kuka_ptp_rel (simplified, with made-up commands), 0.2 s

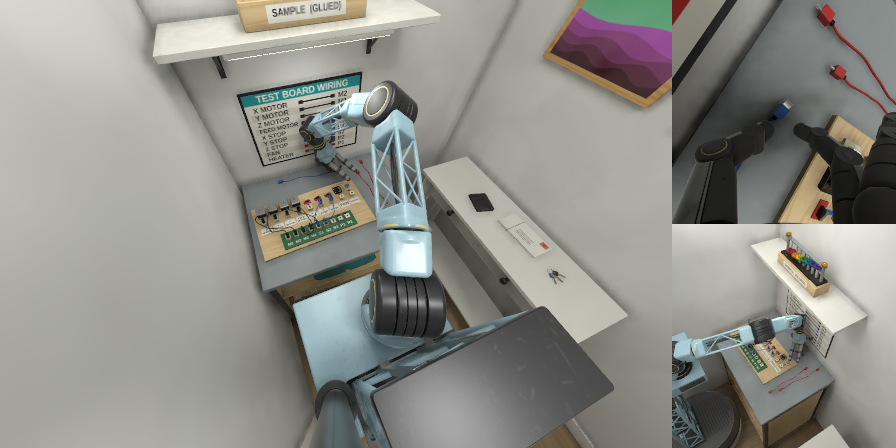R joints 26 70 40 74 113 -68 2, 844 -144 32, -9 -35 -93, -84 -48 26, 25, tips 0 -25 175, 30 124 157, 0 23 178, -30 124 157. Torso joints 613. Base. Camera 5 177 900, 50 -20 -84, -37 -93 0

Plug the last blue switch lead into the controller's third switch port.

PTP_REL {A1 1.17, A2 0.07, A3 -0.18, A4 -0.38, A5 -0.16, A6 0.33, A7 -1.37}
GRIP(27.0)
SET_thumb({thumb_x 0.0, thumb_y -1.3, thumb_z 0.6})
